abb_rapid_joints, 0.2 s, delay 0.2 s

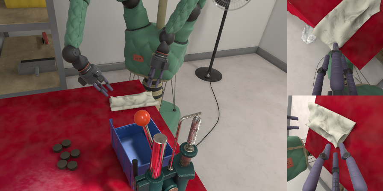R joints 0 60 5 73 13 61 77, 564 -22 777, -31 50 -81, 95 22 -23, 28. L joints 0 -23 81 99 -94 14 115, 400 140 776, 38 -7 -92, 42 -87 25, 38. Torso joints 155. Camera 1326 480 1442, -74 -30 -60, -42 90 7
T_ROB_R: MoveAbsJ [-0.5,60.4,5.1,72.7,12.7,60.7,76.7], vmax, fine, tool0;
T_ROB_R: g_MoveTo 28.0;
T_ROB_L: MoveAbsJ [0.0,-22.6,81.4,98.9,-94.0,14.2,115.3], vmax, fine, tool0;
T_ROB_L: g_MoveTo 38.1;
Set_torso [155.4];

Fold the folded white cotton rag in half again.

T_ROB_R: MoveAbsJ [-0.6,60.4,5.1,72.6,12.7,60.9,76.8], vmax, fine, tool0;
T_ROB_L: MoveAbsJ [0.3,-22.0,80.8,99.1,-94.5,14.2,115.7], vmax, fine, tool0;
